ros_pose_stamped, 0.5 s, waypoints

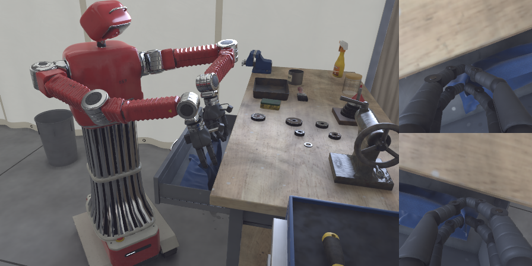R 646 186 138, 15 29 -95, 89 -46 0, 0, tips 18 -4 147, 18 6 148, -18 6 148, -18 -10 148. L 503 328 137, 27 12 -96, 39 -92 0, 0, tips 18 4 148, 18 -6 149, -18 -8 147, -18 6 147. Camera 1447 -352 744, -76 47 -45, 52 85 1
right_pose: {position: {x: 0.6457, y: 0.1864, z: 0.1382}, orientation: {x: -0.843, y: -0.512, z: -0.142, w: 0.085}}
right_gripper: {position: 0.0000}
right_thumb: {thumb_x: 0.0184, thumb_y: -0.0035, thumb_z: 0.1472}
right_index: {index_x: 0.0184, index_y: 0.0064, index_z: 0.1480}
right_middle: {middle_x: -0.0184, middle_y: 0.0060, middle_z: 0.1477}
right_ring: {ring_x: -0.0184, ring_y: -0.0099, ring_z: 0.1477}
left_pose: {position: {x: 0.5031, y: 0.3281, z: 0.1374}, orientation: {x: -0.969, y: -0.195, z: -0.145, w: 0.031}}
left_gripper: {position: 0.0000}
left_thumb: {thumb_x: 0.0184, thumb_y: 0.0040, thumb_z: 0.1477}
left_index: {index_x: 0.0184, index_y: -0.0058, index_z: 0.1487}
left_middle: {middle_x: -0.0184, middle_y: -0.0083, middle_z: 0.1472}
left_ring: {ring_x: -0.0184, ring_y: 0.0061, ring_z: 0.1474}

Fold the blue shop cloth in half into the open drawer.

right_pose: {position: {x: 0.6317, y: 0.1724, z: 0.2103}, orientation: {x: -0.839, y: -0.515, z: -0.149, w: 0.087}}
right_thumb: {thumb_x: 0.0184, thumb_y: 0.0130, thumb_z: 0.1384}
right_index: {index_x: 0.0184, index_y: -0.0185, index_z: 0.1339}
right_middle: {middle_x: -0.0184, middle_y: -0.0181, middle_z: 0.1345}
right_ring: {ring_x: -0.0184, ring_y: 0.0150, ring_z: 0.1353}
left_pose: {position: {x: 0.4879, y: 0.3138, z: 0.2096}, orientation: {x: -0.966, y: -0.195, z: -0.168, w: 0.034}}
left_gripper: {position: 0.0005}
left_thumb: {thumb_x: 0.0184, thumb_y: -0.0139, thumb_z: 0.1378}
left_index: {index_x: 0.0184, index_y: 0.0223, index_z: 0.1327}
left_middle: {middle_x: -0.0184, middle_y: 0.0154, middle_z: 0.1343}
left_ring: {ring_x: -0.0184, ring_y: -0.0180, ring_z: 0.1335}
